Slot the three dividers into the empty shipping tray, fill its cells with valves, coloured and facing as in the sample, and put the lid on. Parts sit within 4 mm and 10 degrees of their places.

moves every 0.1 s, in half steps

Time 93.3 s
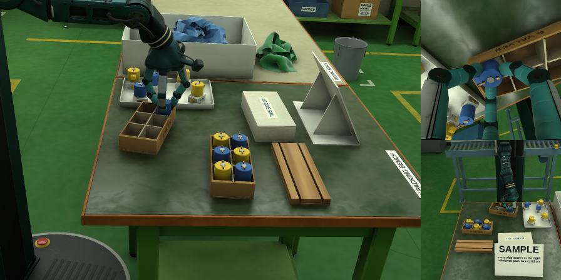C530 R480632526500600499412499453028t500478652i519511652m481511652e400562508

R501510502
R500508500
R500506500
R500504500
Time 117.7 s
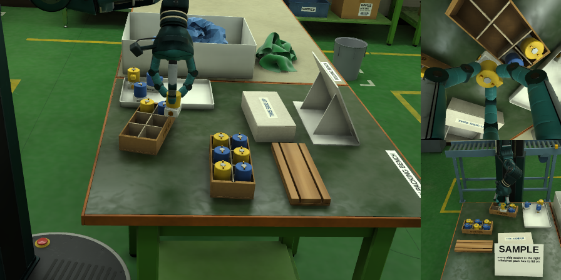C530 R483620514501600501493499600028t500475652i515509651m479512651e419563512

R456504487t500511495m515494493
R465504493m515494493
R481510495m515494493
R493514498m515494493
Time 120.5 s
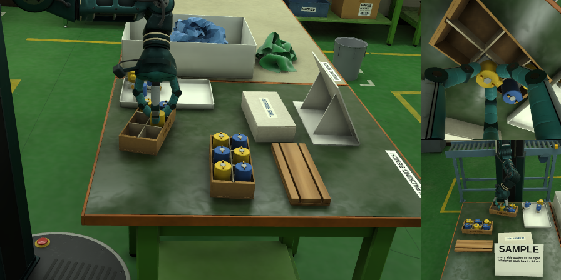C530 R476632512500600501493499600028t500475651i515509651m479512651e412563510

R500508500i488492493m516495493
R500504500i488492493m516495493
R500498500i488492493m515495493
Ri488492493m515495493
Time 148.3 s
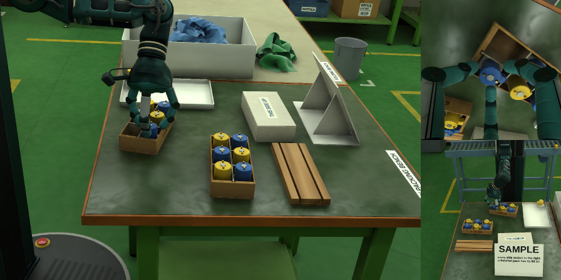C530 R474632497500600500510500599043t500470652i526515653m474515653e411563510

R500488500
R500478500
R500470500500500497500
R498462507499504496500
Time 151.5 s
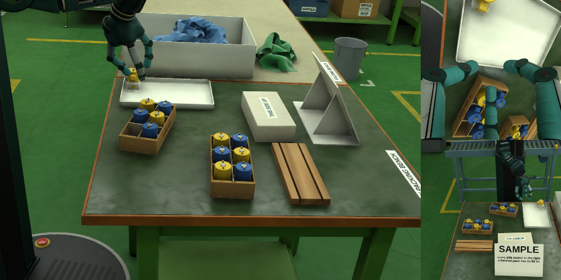C530 R460620550525595520596479480043t500470653i526515653m474515653e402562505

R493500529498530523500
R493500529497530521500
R495502528495530522500
R495504528494530521500
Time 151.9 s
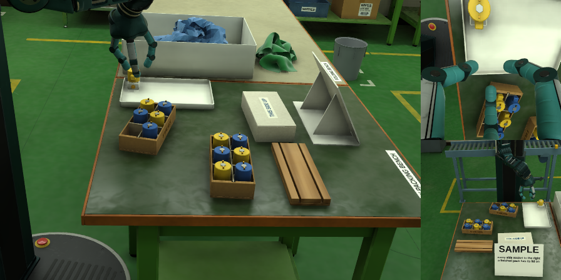C530 R458621556513598512591493459043t500470653i526515653m474515653e409563508

R494504531493532519500
R494502534493534516500
R493502532493534514500
R493502532495534509500
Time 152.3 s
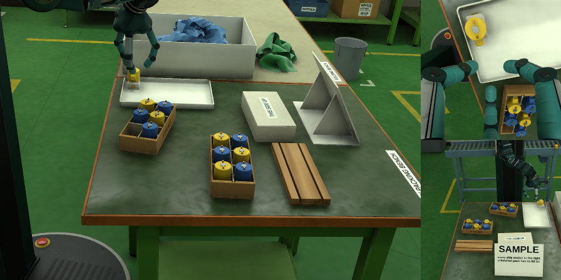C530 R457622563504600504578499437043t500470653i526515653m474515653e414563511

R491504533495536507500
R493504535497538505500
R493502535498538504500
R493504535500538503500
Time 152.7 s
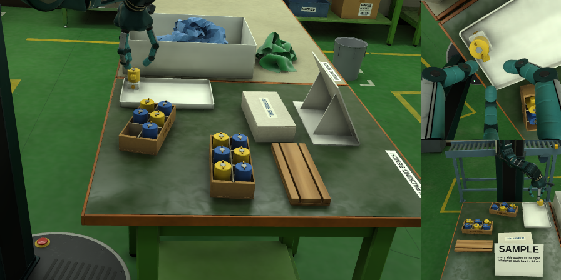C530 R455622570501600500557500418043t500470653i526515653m474515653e415563512

R493508535498538501500
R491516533500534500500
R491526530502530499500
R493534519502522499500
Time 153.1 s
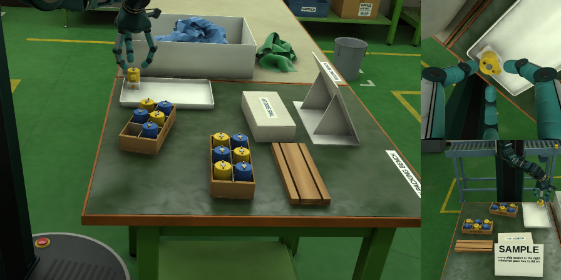C530 R453627577500600499536499407043t500470653i526515653m474515653e415563512

R496536508
R498530501
R500520500
R500512500500500500500
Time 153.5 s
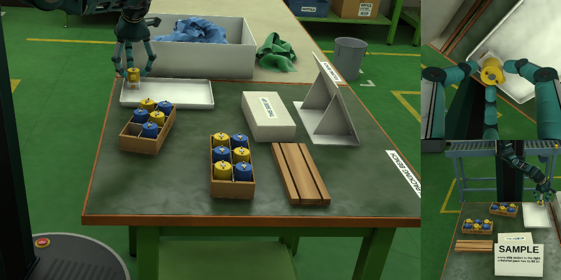C530 R453632577501600499533499406043t500470653i526515653m474515653e415563513

hold
hold
R503500500t500502500i499499500m501499500
Rt500504499i496498499m504498499
R503498500t500508498i491495497m509495497
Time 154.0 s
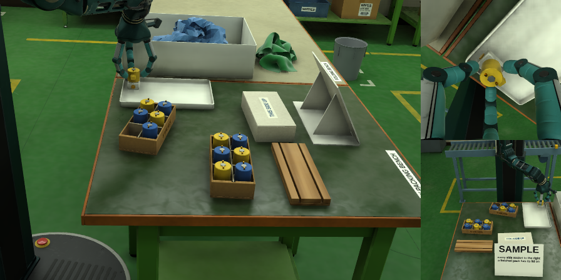C530 R453633578500600499533499406040t500472653i525514653m475514652e415563513

Rt500505500i496498500m504498500
Rt500503501i497498501m502499501
Rt500501500i498499500m501499500
Rt500506497i492495496m508495496
Rt500510494i486492492m514492492
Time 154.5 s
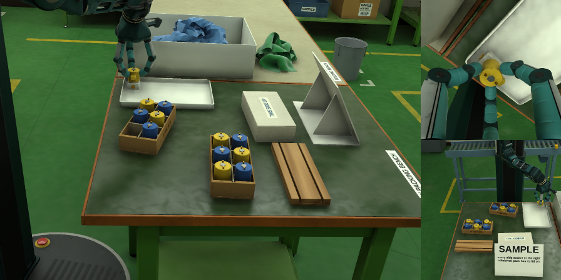C530 R453633578501600499533499406030t500477652i520512652m479512652e415563513

Rt500511495i486492493m515492493
hold
hold
R500492500
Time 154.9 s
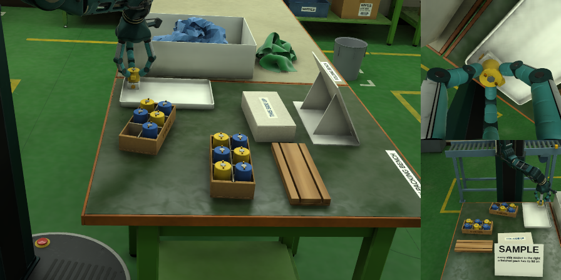C530 R453633578500600499533499406028t500478651i519511651m480511651e415563513

R500484500
R502474499
R500464497
R505454493500494500500
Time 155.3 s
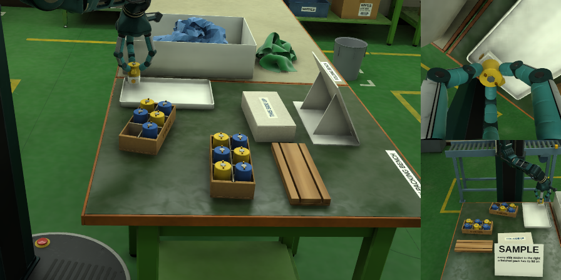C530 R454627577501600500533499406028t500478651i519511651m480511651e415563513

R508450488501484502500
R513450481503476500500
R517456473502470499500
R517468470502464499500
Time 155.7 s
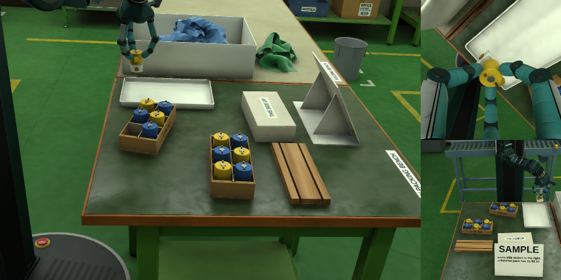C530 R456617573501600501548501412028t500478651i519511651m480511651e415563513

R514480470502462496500
R510488468505462493500
R506496469506464492500
R504498471507464489500
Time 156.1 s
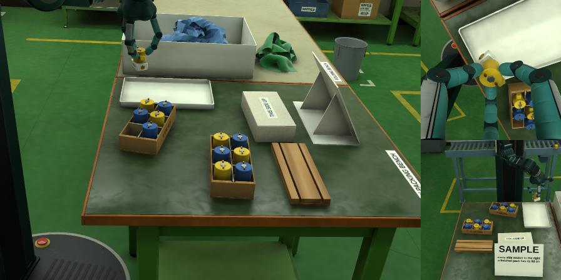C530 R459614567505600506571501429028t500478651i519511651m480511651e415563512

R504498471505464488500
R504500473506466485500
R504500476507468484500
R502500475507468481500
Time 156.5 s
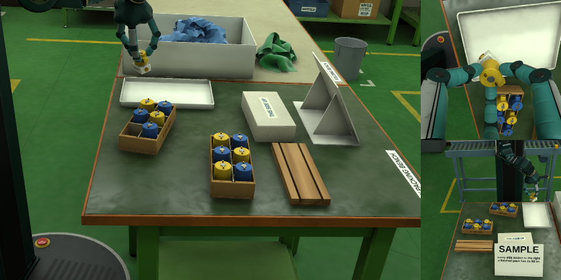C530 R460614561513598514586496450028t500478651i519511651m480511651e412563510

R504500476506468479500
R504500476506470479500
R504498476505470478500
R504500476504470476500
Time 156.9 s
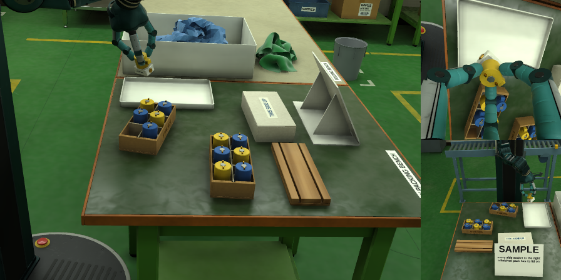C530 R461614556524594523594483471028t500478651i519511651m480511651e406563507

R502500477501470476500
R502500477496470477500
R502500477494470477500
R502500477492468478500
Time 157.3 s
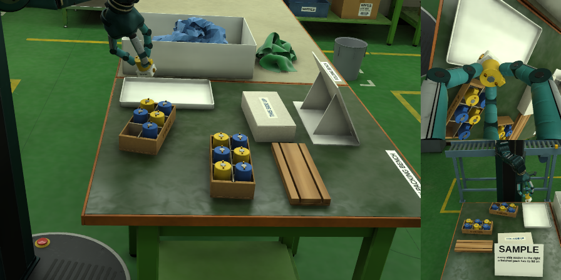C530 R462614552534589529594466493028t500478651i519511651m480511651e400562504

R502498477489470481500
R502498477486470480500
R503498479485470482500
R504498476482470484500
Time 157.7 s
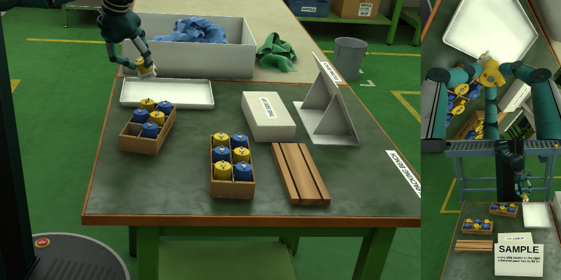C530 R463614547540587530587454518028t500478651i519511651m480511651e397561502

R501498476480470485500
R502500477481470487500
R504500476480470488500
R504500476479470487500
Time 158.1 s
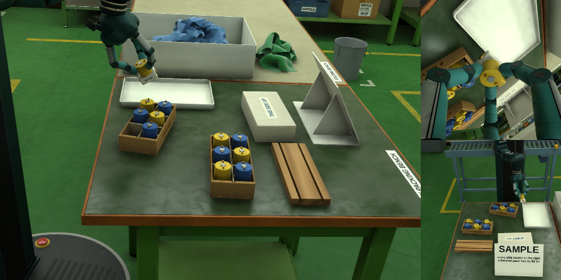C530 R463614541542587527575450544028t500478651i519511651m480511651e396561500

R502498477479470487500
R504498476478470489500
R505500475478472492500
R504498473476472494500
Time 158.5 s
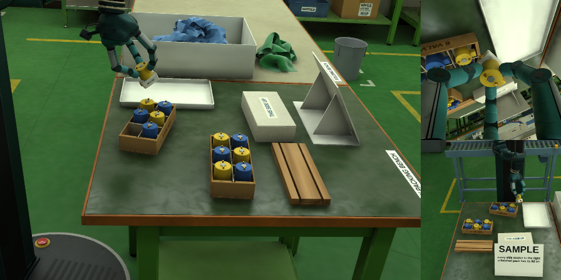C530 R464614536544587523558454567028t500478651i519511651m480511651e395560498

R502498475476470496500
R502498475475470498500
R503498472476472499500
R504498471477472504500
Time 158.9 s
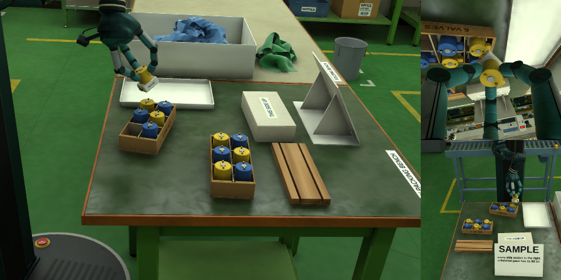C530 R465613530541590516540466585028t500478651i519511651m480511651e395560498

R504498471477470506500t500509496i486493493m514492493
R505498472476470509500
R503498472477472514500
R503498469480474517500
